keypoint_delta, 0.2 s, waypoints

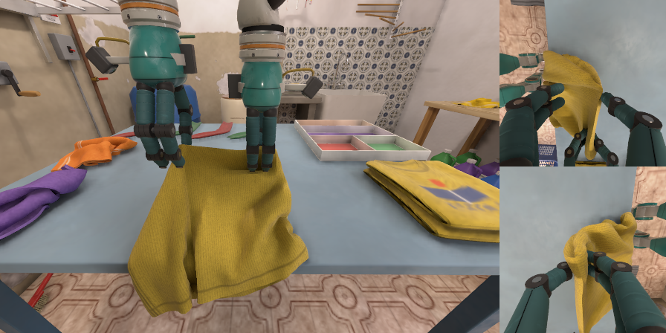R 16 138 276, 0 100 0, -1 0 -100, 4, tips 0 -13 146, 12 7 148, -12 8 148. L -110 106 258, 0 100 0, 0 0 100, 54, tips 0 36 145, 12 -35 147, -12 -35 147. Base. Head 0 29. Camera 247, 0 48 88, 100 0 0

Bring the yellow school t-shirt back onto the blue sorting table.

R501512513500500496500500505t500517493i500485493m500487494 L499514517501500495501500504t500500500i500500500m500500500
